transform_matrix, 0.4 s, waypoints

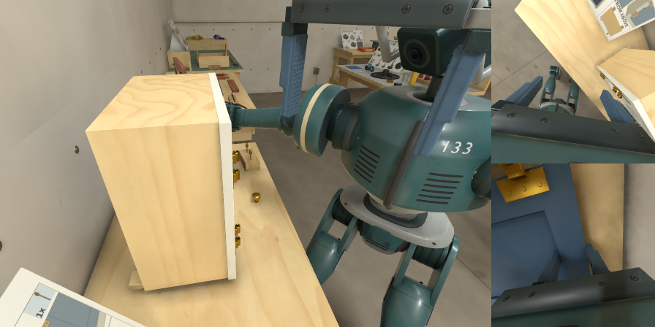R 240 -777 53, 0 0 -100, 78 -63 0, 47. L 416 -32 486, 0 0 -100, 0 -100 0, 110. Base. Camera 633 37 570, -64 -56 -53, -66 75 0
right matrix: 0.628 0.778 0.000 0.240 0.778 -0.628 0.003 -0.777 0.003 -0.002 -1.000 0.053; gripper: 0.047
left matrix: 1.000 0.001 0.001 0.416 0.001 -1.000 -0.001 -0.032 0.001 0.001 -1.000 0.486; gripper: 0.110
base: 0.000 0.000 0.000

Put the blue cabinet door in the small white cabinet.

right matrix: 0.626 0.774 0.093 0.237 0.779 -0.621 -0.079 -0.772 -0.003 0.122 -0.993 0.080; gripper: 0.037
